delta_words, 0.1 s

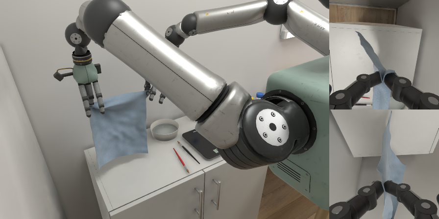R -87 396 874, -50 84 -20, 46 6 -89, 0, tips 0 -9 146, 23 78 145, 0 7 148, -23 77 145. L -289 379 768, -7 100 5, -47 -8 88, 0, tips 0 9 145, 23 -77 145, 0 -7 147, -23 -78 145. Camera 1510, -3 49 87, 100 5 0

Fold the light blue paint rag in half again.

R left 9 up 11 away 15 tipaway 2 tipright 2t500521489i500500500m500470482r500500500 L left 10 down 16 away 10 tipaway 0 open 1t500483492i500499500m500526485r500500500
